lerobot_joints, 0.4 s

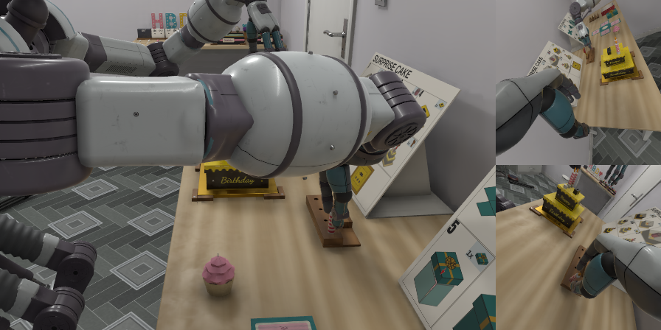R joints -41 117 71 89 131 -67 -72, 742 -354 845, 0 0 -100, 5 100 0, 16, tips 21 32 153, 23 84 155, 8 54 93. L joints 99 49 -31 104 94 -95 -21, 716 240 1004, 0 0 -100, -37 93 0, 68, tips 22 -14 153, 30 -102 155, 6 -102 154. Torso joints 272. Base. Camera 487 -1012 1239, 14 91 -40, 99 -15 0
{"right_j1.pos": -40.6, "right_j2.pos": 117.1, "right_j3.pos": 70.8, "right_j4.pos": 89.2, "right_j5.pos": 131.2, "right_j6.pos": -67.5, "right_j7.pos": -72.1, "right_grip.pos": 13, "right_thumb_x.pos": 21.2, "right_thumb_y.pos": 32.4, "right_thumb_z.pos": 152.9, "right_index_x.pos": 23.2, "right_index_y.pos": 83.5, "right_index_z.pos": 154.9, "right_middle_x.pos": 8.3, "right_middle_y.pos": 54.1, "right_middle_z.pos": 92.6, "left_j1.pos": 98.8, "left_j2.pos": 48.5, "left_j3.pos": -31.2, "left_j4.pos": 103.5, "left_j5.pos": 93.7, "left_j6.pos": -94.9, "left_j7.pos": -20.7, "left_grip.pos": 57, "left_thumb_x.pos": 21.6, "left_thumb_y.pos": -13.7, "left_thumb_z.pos": 153.4, "left_index_x.pos": 30.0, "left_index_y.pos": -101.8, "left_index_z.pos": 154.6, "left_middle_x.pos": 5.8, "left_middle_y.pos": -102.3, "left_middle_z.pos": 154.4, "t1.pos": 271.6, "forward.pos": 0.0, "left.pos": 0.0, "turn_left.pos": 0.0}

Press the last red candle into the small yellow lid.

{"right_j1.pos": -41.0, "right_j2.pos": 117.0, "right_j3.pos": 70.6, "right_j4.pos": 89.2, "right_j5.pos": 131.1, "right_j6.pos": -67.0, "right_j7.pos": -72.5, "right_grip.pos": 13, "right_thumb_x.pos": 21.0, "right_thumb_y.pos": 32.5, "right_thumb_z.pos": 152.9, "right_index_x.pos": 23.2, "right_index_y.pos": 83.5, "right_index_z.pos": 154.4, "right_middle_x.pos": 8.0, "right_middle_y.pos": 54.4, "right_middle_z.pos": 92.6, "left_j1.pos": 98.8, "left_j2.pos": 48.5, "left_j3.pos": -31.2, "left_j4.pos": 103.5, "left_j5.pos": 93.7, "left_j6.pos": -94.9, "left_j7.pos": -20.7, "left_grip.pos": 58, "left_thumb_x.pos": 21.4, "left_thumb_y.pos": -13.8, "left_thumb_z.pos": 153.4, "left_index_x.pos": 30.0, "left_index_y.pos": -101.7, "left_index_z.pos": 154.6, "left_middle_x.pos": 5.8, "left_middle_y.pos": -102.4, "left_middle_z.pos": 154.4, "t1.pos": 271.6, "forward.pos": 0.0, "left.pos": -0.1, "turn_left.pos": 0.0}
